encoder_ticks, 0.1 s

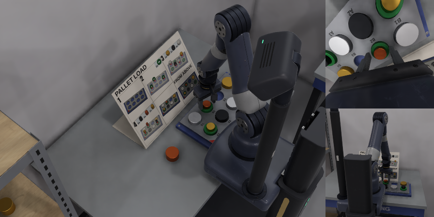R joints 18 34 122 0 27 1, 323 -86 65, -5 2 -100, 32 95 0, 56. Torso joints 595. Base. Camera -290 875 1616, 39 -43 -81, -77 -63 -4
2255,2436,3438,2048,2350,2056,56,595,0,0,2048

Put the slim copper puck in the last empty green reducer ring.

2254,2412,3439,2048,2374,2056,56,595,0,0,2048
